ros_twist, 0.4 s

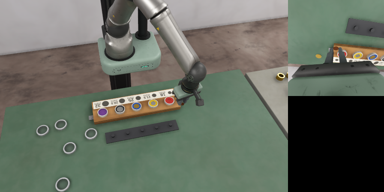R 454 213 79, -19 -4 -98, 22 -97 0, 16. Base. Camera 1066 -98 919, -62 14 -77, 22 98 0

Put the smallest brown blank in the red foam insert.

twist: {linear: {x: -0.139, y: -0.088, z: -0.022}, angular: {x: 0.10, y: -0.42, z: 0.00}}
gripper: {position: 0.009}
cmd_vel: {linear: {x: 0.000, y: 0.000}, angular: {z: 0.000}}
